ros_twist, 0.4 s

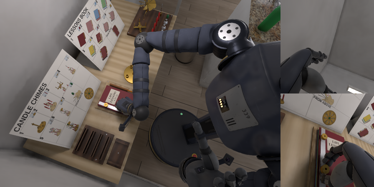R 463 -167 53, 0 0 -100, 59 -81 0, 24, tips 13 27 124, 24 66 125, 6 65 125, -9 41 57, -22 41 51. L 319 83 619, 16 -70 70, -3 -71 -70, 96, tips 15 12 123, 21 -106 124, 4 -106 125, -13 -107 122, -28 -104 102. Camera 462 65 898, -12 -35 -93, -98 20 6

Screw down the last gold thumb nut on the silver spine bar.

right_twist: {linear: {x: 0.003, y: 0.002, z: -0.001}, angular: {x: 0.00, y: 0.01, z: 2.08}}
right_gripper: {position: 0.032}
right_thumb: {thumb_x: 0.005, thumb_y: 0.000, thumb_z: 0.000}
right_index: {index_x: 0.000, index_y: 0.003, index_z: 0.000}
right_middle: {middle_x: 0.000, middle_y: 0.000, middle_z: 0.000}
right_ring: {ring_x: 0.000, ring_y: 0.000, ring_z: 0.010}
right_little: {little_x: 0.000, little_y: -0.003, little_z: 0.008}
left_twist: {linear: {x: 0.000, y: 0.000, z: 0.000}, angular: {x: 0.00, y: 0.00, z: 0.00}}
left_gripper: {position: 0.096}
left_thumb: {thumb_x: 0.000, thumb_y: 0.000, thumb_z: 0.000}
left_index: {index_x: 0.000, index_y: 0.000, index_z: 0.000}
left_middle: {middle_x: 0.000, middle_y: 0.000, middle_z: 0.000}
left_ring: {ring_x: 0.000, ring_y: 0.000, ring_z: 0.000}
left_little: {little_x: 0.000, little_y: 0.000, little_z: 0.000}
